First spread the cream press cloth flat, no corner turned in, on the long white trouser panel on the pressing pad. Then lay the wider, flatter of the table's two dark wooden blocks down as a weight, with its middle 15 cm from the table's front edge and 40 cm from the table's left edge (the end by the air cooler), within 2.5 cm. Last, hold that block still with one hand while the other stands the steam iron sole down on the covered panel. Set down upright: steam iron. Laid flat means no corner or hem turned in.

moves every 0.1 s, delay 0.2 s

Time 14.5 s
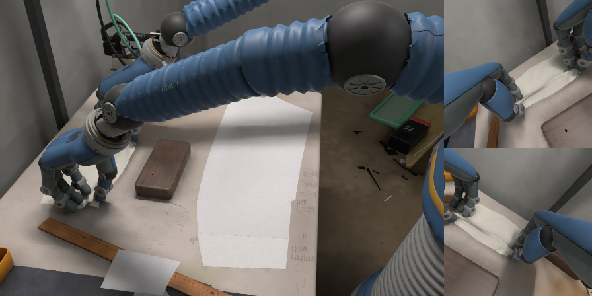C537 R436669493498600492401499511005t526561699i538583700m507601699r478583694e572563514 L425670435500600506596502472017t527446696i537405699m507401698r478405693e545555375

Rt501510497
hold
hold
hold
hold
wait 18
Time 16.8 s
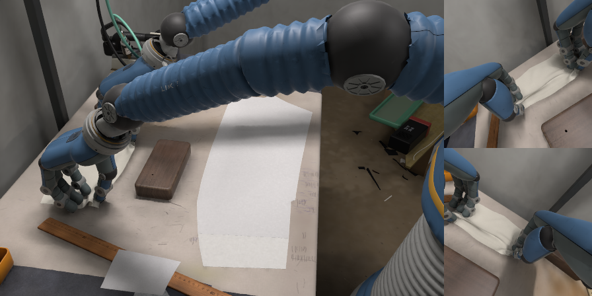C537 R435669493498600493401499510001t525564698i537583701m507599699r478585694e572563514 L425670435500600506596502472016t527446696i537405699m507401698r478405693e545555375

hold
hold
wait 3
Lt500496499i500502499m500502500
Lt500495499i500503499
hold
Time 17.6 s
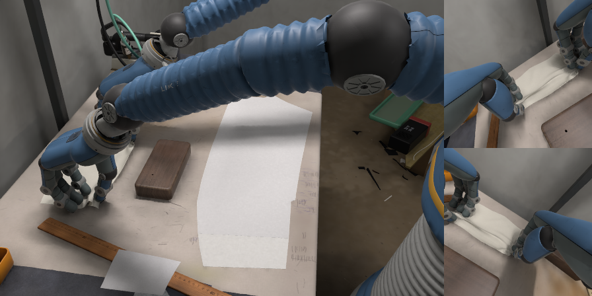C537 R435669493498600493401498510000t525565698i537582700m507599699r478585694e572562514 L425670435500600506596502472016t527445696i537405698m507402698r478405693e545555375

Lt500497500i500502500
Li500502500m500501500r500501500
Lt500498500m500502500
Lt500497499i500503499r500502500
Lm500502500
Lm500502500
Li500502500
hold
